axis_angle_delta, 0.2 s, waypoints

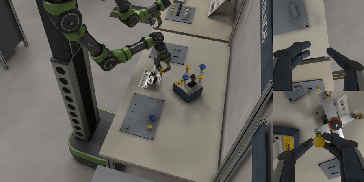R 445 182 156, -2 2 -100, -96 28 2, 14, tips 0 -17 144, 12 16 146, -12 13 146. L 233 668 121, -1 0 -100, -98 22 1, 36, tips 0 27 145, 12 -26 147, -12 -26 146. Base. Camera 709 -1020 1374, -22 61 -76, 94 35 1

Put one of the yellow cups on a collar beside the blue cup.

right position: 0.0 0.1 -0.4; gripper: 0.0; thumb: 0.0 1.6 -0.7; index: 0.0 -1.4 -0.5; middle: 0.0 -1.4 -0.6
left position: 0.0 0.0 0.0; gripper: 3.6; thumb: 0.0 0.0 0.0; index: 0.0 0.0 0.0; middle: 0.0 0.0 0.0
base: 0.0 0.0 0.0
